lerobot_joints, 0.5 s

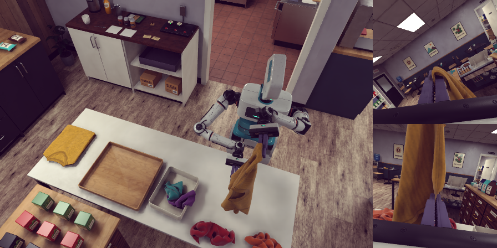R joints 65 28 -83 112 159 78 -93, 625 -55 306, 100 7 -2, 7 -100 0, 3. L joints 123 -1 -73 50 29 -70 32, 702 37 769, 99 11 4, 11 -90 -41, 3. Torso joints 399. Base. Camera 1392 -43 1721, -59 -23 -77, -36 93 -1
{"right_j1.pos": 64.6, "right_j2.pos": 27.8, "right_j3.pos": -83.3, "right_j4.pos": 111.6, "right_j5.pos": 159.3, "right_j6.pos": 77.9, "right_j7.pos": -93.2, "right_grip.pos": 2, "left_j1.pos": 122.9, "left_j2.pos": -0.5, "left_j3.pos": -73.3, "left_j4.pos": 50.2, "left_j5.pos": 29.1, "left_j6.pos": -69.7, "left_j7.pos": 32.2, "left_grip.pos": 3, "t1.pos": 399.2, "forward.pos": 0.0, "left.pos": 0.0, "turn_left.pos": 0.0}

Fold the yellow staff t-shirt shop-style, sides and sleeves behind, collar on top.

{"right_j1.pos": 68.8, "right_j2.pos": 47.9, "right_j3.pos": -83.4, "right_j4.pos": 117.1, "right_j5.pos": 160.9, "right_j6.pos": 45.6, "right_j7.pos": -86.7, "right_grip.pos": 0, "left_j1.pos": 122.9, "left_j2.pos": 7.0, "left_j3.pos": -72.9, "left_j4.pos": 61.0, "left_j5.pos": 33.2, "left_j6.pos": -72.1, "left_j7.pos": 23.4, "left_grip.pos": 0, "t1.pos": 400.2, "forward.pos": 0.0, "left.pos": 0.0, "turn_left.pos": 0.0}
